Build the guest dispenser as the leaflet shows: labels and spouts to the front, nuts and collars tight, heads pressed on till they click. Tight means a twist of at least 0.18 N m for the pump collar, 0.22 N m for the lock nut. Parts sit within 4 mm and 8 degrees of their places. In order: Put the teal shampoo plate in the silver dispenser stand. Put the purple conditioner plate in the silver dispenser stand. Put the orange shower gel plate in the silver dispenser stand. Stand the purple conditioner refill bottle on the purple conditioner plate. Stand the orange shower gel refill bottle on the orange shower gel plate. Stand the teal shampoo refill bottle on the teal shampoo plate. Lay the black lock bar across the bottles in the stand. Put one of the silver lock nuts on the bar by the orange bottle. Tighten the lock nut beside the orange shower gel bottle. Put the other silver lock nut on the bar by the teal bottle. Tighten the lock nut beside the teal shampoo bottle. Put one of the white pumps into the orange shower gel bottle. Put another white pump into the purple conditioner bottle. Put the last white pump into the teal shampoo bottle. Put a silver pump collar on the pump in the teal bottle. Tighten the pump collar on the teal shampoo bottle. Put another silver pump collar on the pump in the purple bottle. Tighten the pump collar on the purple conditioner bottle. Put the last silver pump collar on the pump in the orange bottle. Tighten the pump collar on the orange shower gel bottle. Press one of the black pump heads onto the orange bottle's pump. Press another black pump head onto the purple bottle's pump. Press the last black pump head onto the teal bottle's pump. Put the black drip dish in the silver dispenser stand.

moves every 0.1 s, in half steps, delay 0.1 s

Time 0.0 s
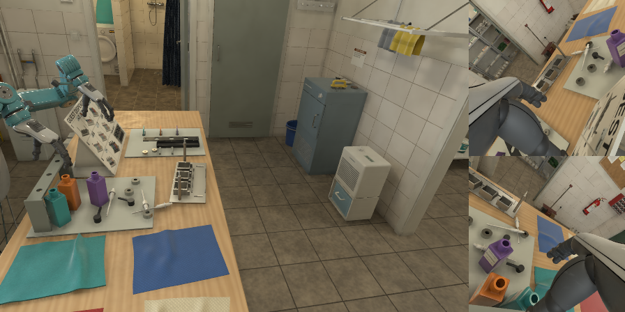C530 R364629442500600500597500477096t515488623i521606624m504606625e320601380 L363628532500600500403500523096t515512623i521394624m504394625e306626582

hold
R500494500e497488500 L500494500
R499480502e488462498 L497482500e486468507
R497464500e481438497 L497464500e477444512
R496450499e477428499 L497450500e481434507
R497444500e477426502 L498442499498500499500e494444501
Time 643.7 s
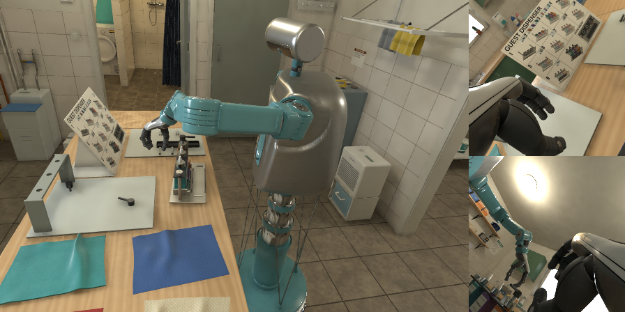C530 R493635565449537423479407469022t517521606i517573608m506544574e584655586 L434636489500600500598500481039t515480624i524426626m506426625e483571416

L477512468499462502500
L480514468499462502500
L483514470500460500500
L484514469500460500500
L485518472500462500500
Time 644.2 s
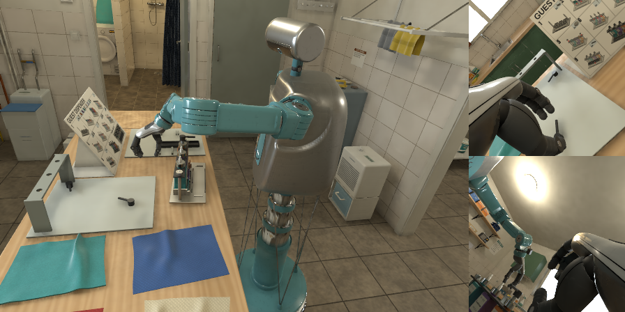C530 R493635565449537423479407469022t517521606i517573608m506544574e584655586 L429639480500600500599500517039t515480624i524426626m506426625e482572418

L485522474500462500500
L485524477500460500500e488508527
L484524479499460502500
L485524477499462502500
L486528476498462499500
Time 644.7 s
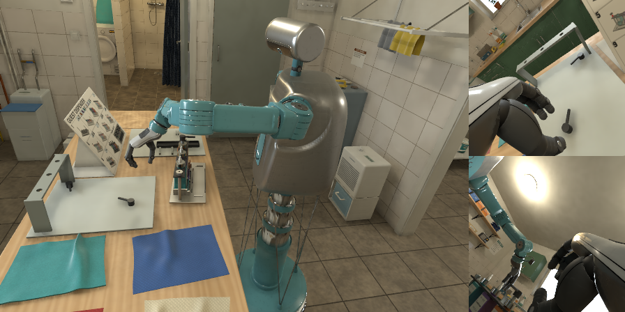C530 R493635565449537423479407469022t517521606i517573608m506544574e584655586 L425645473500600500586500551039t515480624i524426626m506426625e479575423

L486528476500460500500
L488526474500460500500
L488524477500462500500
L488524480500462500500
L487526481499462502500
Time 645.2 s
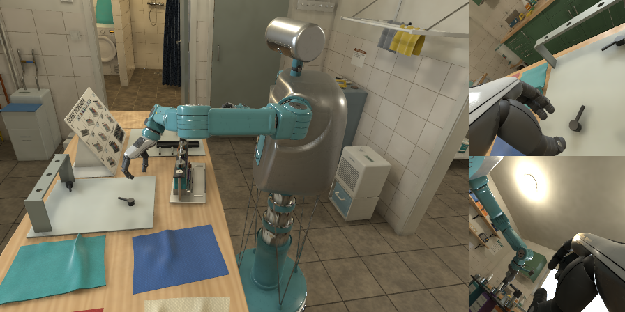C530 R493635565449537423479407469022t517521606i517573608m506544574e584655586 L421652466500600500562500578039t515480624i524426626m506426625e477581429

L484528482500462500500e493520533
L484532484500468500500e493520533
L486538486500476500500t500499500i500501500
L488552490499484502500m500501500
L488558493499488502500
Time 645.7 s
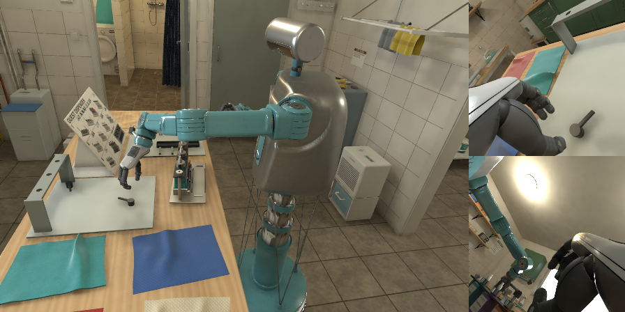C530 R493635565449537423479407469022t517521606i517572608m506544574e584655586 L418660462500600500536499593039t515480624i524426626m506426625e475587436

L491550498500492500500
L494534498500494500500
L497516500t500501500
hold
L500500500
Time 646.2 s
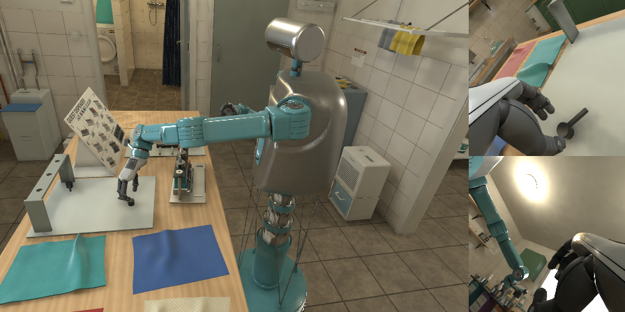C530 R493635565449537423479407469022t517521606i517573608m506544574e584655586 L416671461500600500529500596037t515479624i524427626m506427625e475595442

hold
hold
L500510500t500499500
L498518499i500501500
L498524499
L497522497
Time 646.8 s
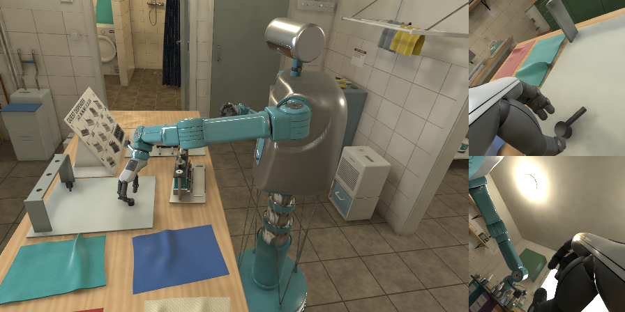C530 R493635565449537423479407469022t517521606i517573608m506544574e584655586 L416673461500600500529500596038t515480624i524427626m506427625e476596443

L498520499m500501500
L501516498
L500514500
L500512500
L499508502
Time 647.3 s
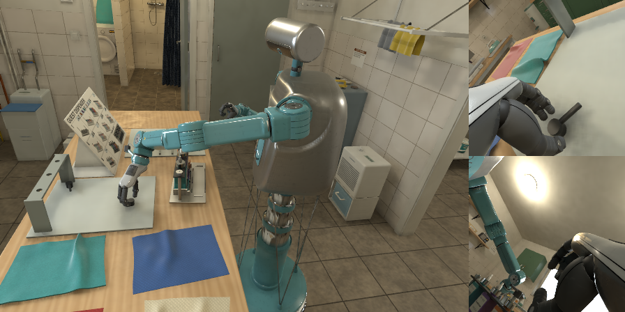C530 R493635565449537423479407469022t517521606i517573608m506544574e584655586 L415677460500600500529500596037t515479624i524428626m506427625e476600444

hold
L500500500
hold
hold
Lt500495500i500505500m500505500
Lt500490500m500510500
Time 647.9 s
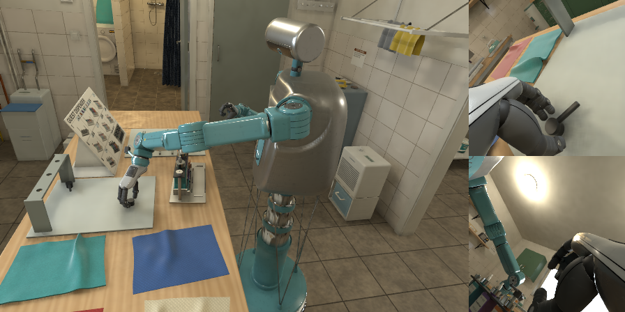C530 R493635565449537423479407469022t517521606i517573608m506544574e584655586 L415678460500600500529500596036t515479624i524428626m506428625e476600445

Li500506500m500505500
Lt500496500i500506500m500505500
Lt500501500i500501500m500501500
Lt500495499i499503499m500504499
Lt501487496i499505498m500506497
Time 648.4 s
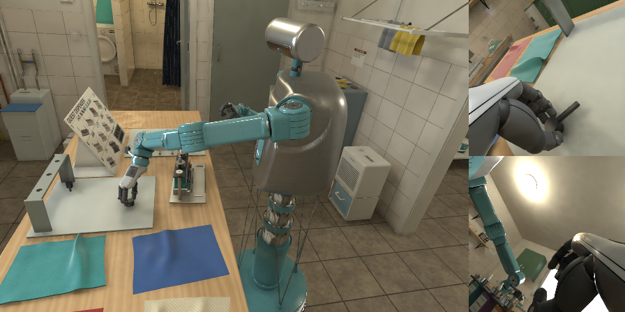C530 R493635565449537423479407469022t517521606i517573608m506544574e584655586 L415678460500600500529500596022t515472624i524435626m506435625e476600445

Lt502482495i499507498m500508497
Lt501484495i499507498
Lt501484495i499508498m500509497
Lt501484495i499509498m499510497
Lt501483495
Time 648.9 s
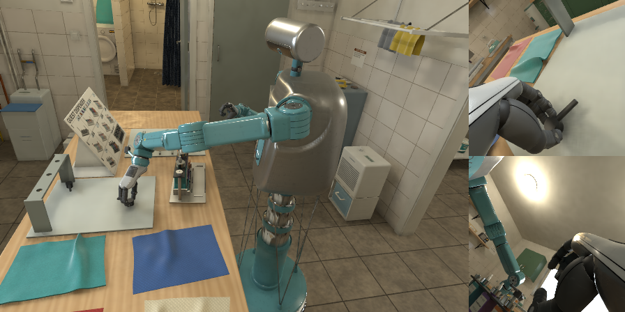C530 R493635565449537423479407469022t517521606i517573608m506544574e584655586 L415678460500600500529500596018t516469624i524436625m506436625e476600445

hold
Lt501482494m500509496
L500492500t500484494
L500482503t500485495i498507497
L502474501t500486496m500508497
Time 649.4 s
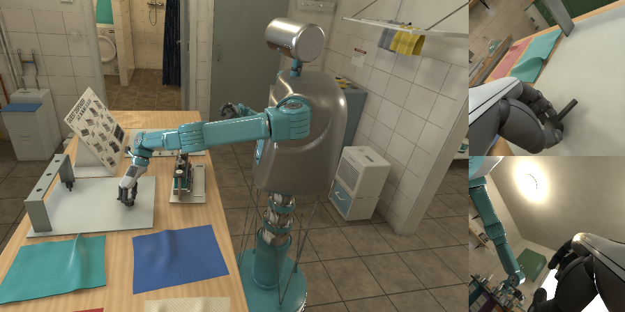C530 R493635565449537423479407469022t517521606i517573608m506544574e584655586 L415678460500600500529500596017t516469624i524437625m506437625e476600445

L503472500i499506498m500507497e496476492
L501474498t500483495i499508498m500508497
L500480500t500481494m500509497
L500490500
L500496500t500482494m500509496
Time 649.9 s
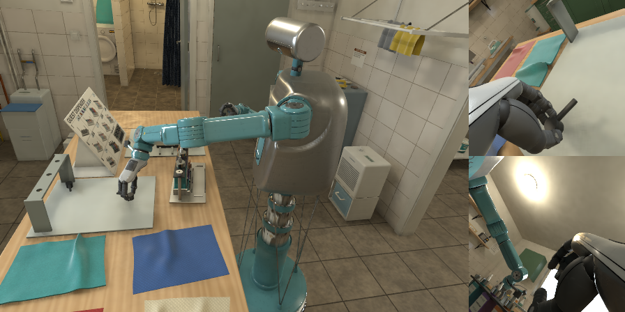C530 R494635565449537423479407469022t517521606i517572608m506544574e584655586 L416671460500600500529500596017t516469624i524437625m506437625e476595442

hold
Lt500484495
hold
L502498501500502500500
L503492503500506500500
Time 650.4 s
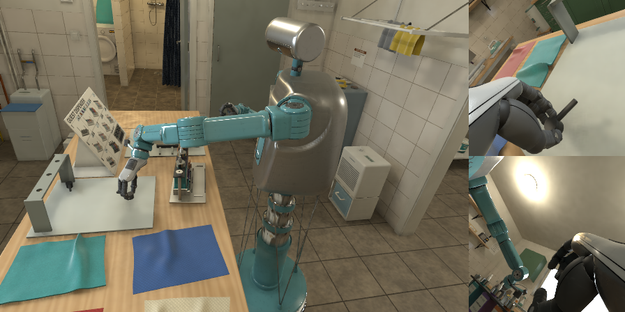C530 R493635565449537423479407469022t517521606i517573608m506544574e584655586 L415671460500600500529500596017t515469624i524437625m506437625e476595442

L506482505500514500500
L508472509500524500500
L513464513500530500500
L516462516500534500500
L516460518500536500500
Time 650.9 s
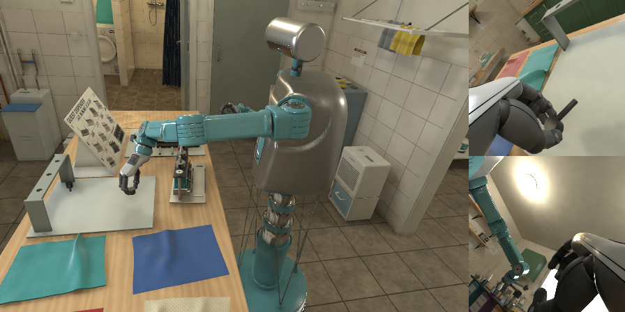C530 R493635565449537423479407469022t517521606i517573608m506544574e584655586 L417665462500600500544500590017t515469624i524437625m506437625e476590436

L516458518500538500500
L517456520501538498500e507460470
L517456517500538497500
L517458517498538499500
L518458515500538500500
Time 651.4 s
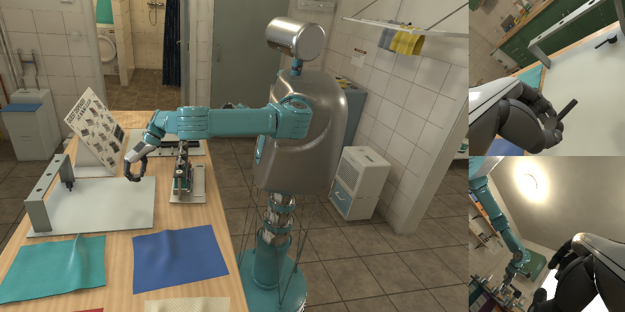C530 R493635565449537423479407469022t517521606i517573608m506544574e584654586 L422654467500600500572500570017t515469624i524437625m506437625e478581427

L517456517500538500500t500485495i499507498m499508497
L517458517501536498500
L516462518501536498500
L516464521500538500500e512474479
L515470523500538500500
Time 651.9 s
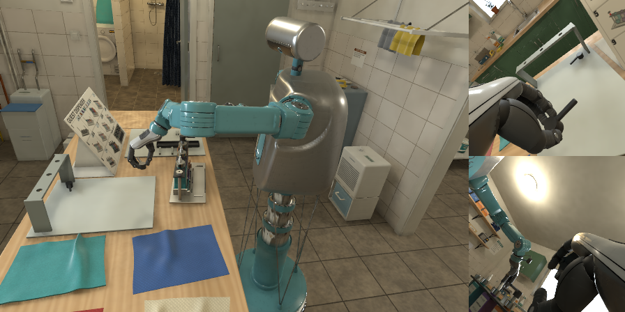C530 R493635565449537423479407469022t517521606i517573608m506544574e584654586 L426643472500600500591500541017t515469624i524437625m506437625e481574419

L515478520501538498500
L513486516501538498500
L514490514500538500500
L514490514500538500500
L514490514500536500500
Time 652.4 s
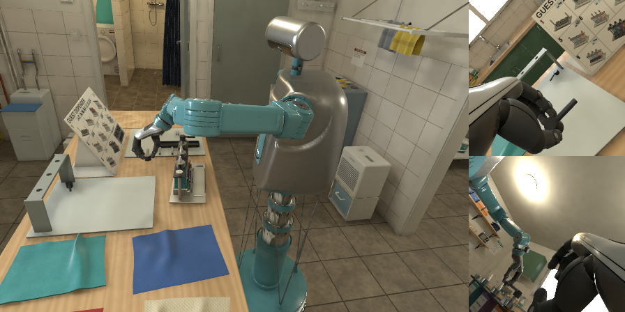C530 R493635565449537423479407469022t517521606i517573608m506544574e584654586 L430638477500600500600500507017t515469624i524437625m506437625e484571413

L516492516500536500500
L516494516501538498500e512492486
L517494517501538498500
L517494517500538500500
L516492518500538500500
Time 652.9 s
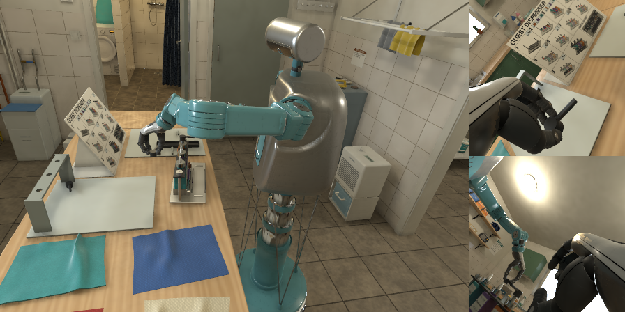C530 R493635565449537423479407469022t517521606i517572608m506544574e584655586 L434636481500600500596500473017t515469624i524437625m506437625e487570409

L517492520500538500500
L517492520501536498500
L519494521501536498500
L517494520500538500500
L519494518500538500500e503494497
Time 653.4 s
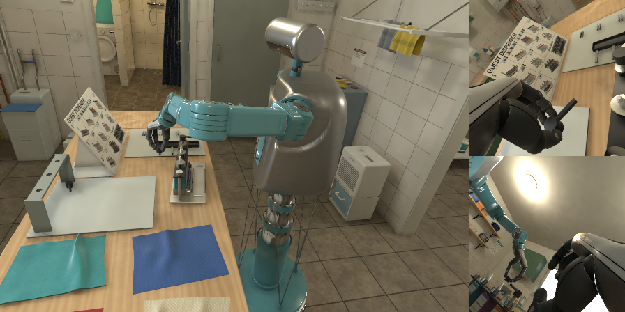C530 R493635565449537423479407469022t517521606i517573608m506544574e584655586 L439634486500600500581500442017t515469624i524437625m506437625e488570407

L519494518501538498500
L519496518501538498500
L517496517500538500500
L516494516500538500500
L517494517500538500500
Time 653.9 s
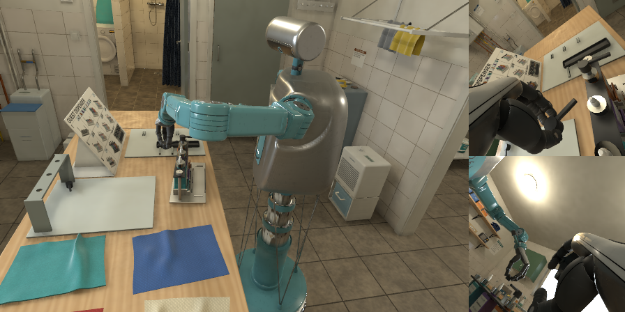C530 R493635565449537423479407469022t517521606i517573608m506544574e584654586 L444632491500600500557500418017t515469624i524437625m506437625e488570407

L517496520500538500500
L517494520500538500500
L516494518500538500500
L516496516500536500500
L514500514500534500500e489508517
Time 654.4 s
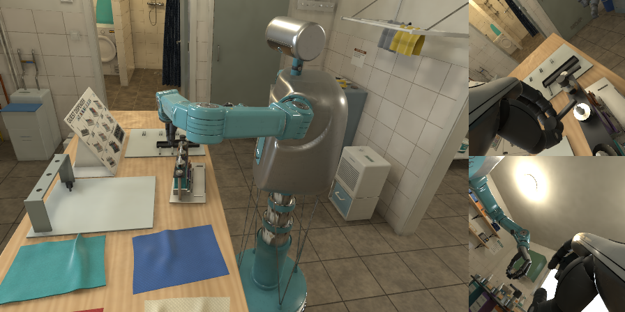C530 R493635565449537423479407469022t517521606i517573608m506544574e584654586 L448631496500600500525500403017t515469624i524437625m506437625e486573410

L513502513500528500500
L511504515498520499500
L511506515500512500500
L514514514500508500500
L516518516500506500500t499485495m501509496
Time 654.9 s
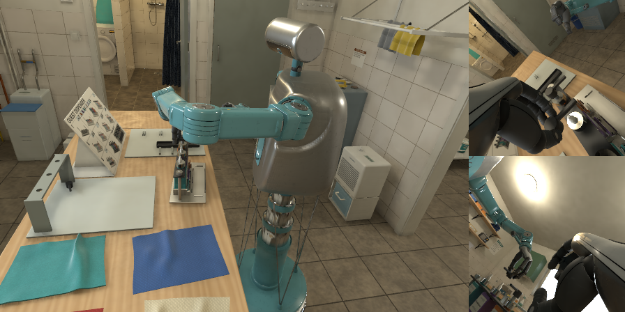C530 R493635565449537423479407469022t517521606i517573608m506544574e584655586 L452631500500600500503500400017t515469624i524437625m506437625e484575414

L516520516500504500500
L515518513500504500500
L514516512500504500500
L508512509
hold
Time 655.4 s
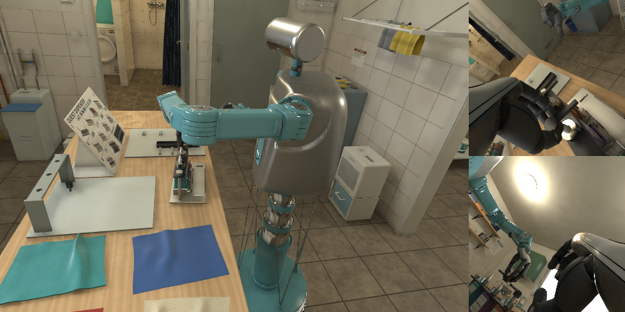C530 R493635565449537423479407469022t517521606i517573608m506544574e584655586 L456636504500600500498500400017t515469624i524437625m507437625e482577416

L500502500
hold
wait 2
L500502500
L500506500
L500506500
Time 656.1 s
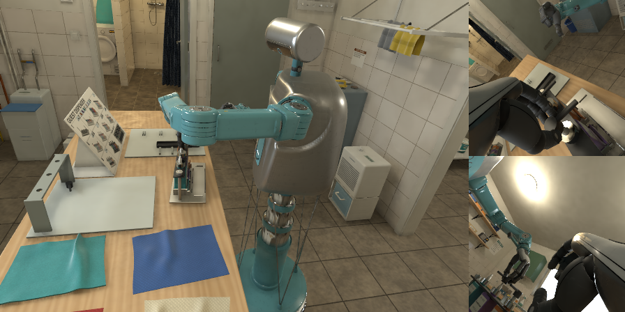C530 R493635565449537423479407469022t517521606i517573608m506544574e584655586 L456637504500600500498500400017t515469624i524437625m507437625e482578416

L500506497
L500506497
hold
hold
Lt501481494i498509497m499510496
Lt503472488i497514495m498515493
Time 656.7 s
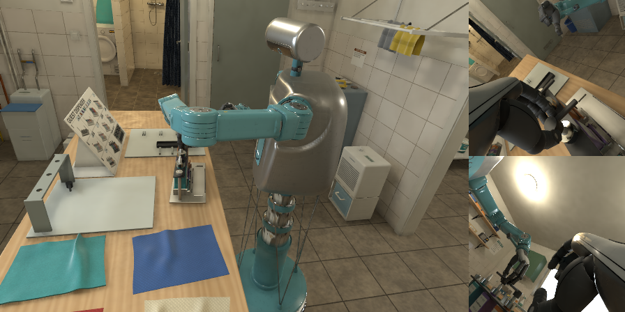C530 R494635565449537423479407469022t517521606i517573608m506544574e584655586 L456638504500600500498500400017t515469624i524437625m507437625e482578416

Lt503470488
Li498515495m499516493
hold
hold
hold
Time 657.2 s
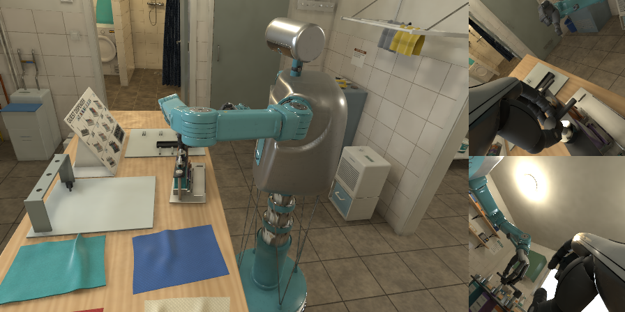C530 R494635565449537423479407469022t517521606i517573608m506544574e584655586 L456638504500600500498500400016t515468624i524438625m505437624e482579416

L500504500
L500506500
L500508500
L500510500
L500512500
L500514497
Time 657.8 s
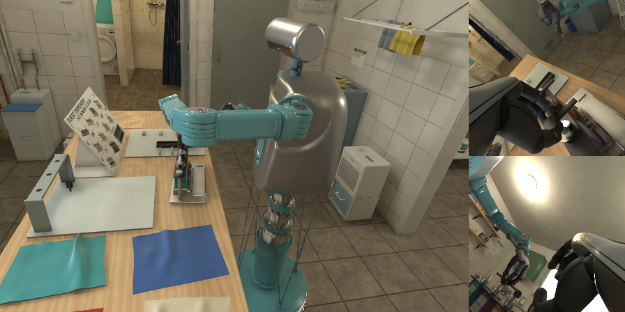C530 R494635565449537423479407469022t517521606i517573608m506544574e584655586 L456639504500600500498500400015t515468624i525438625m506438624e482579416

L498516499
L498518499
L498518499
L498516499
L498518499
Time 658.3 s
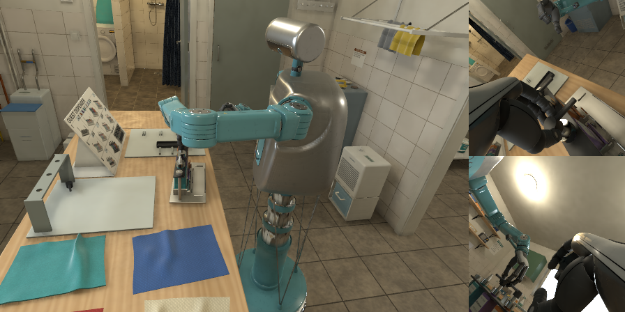C530 R494635565449537423479407469022t517521606i517573608m506544574e584655586 L456640504500600500498500400015t515468624i525438625m506438624e482580416

L500520497
L500520497
hold
Lt504469487
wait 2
L500516497
L498514499
L498512499
L498508499
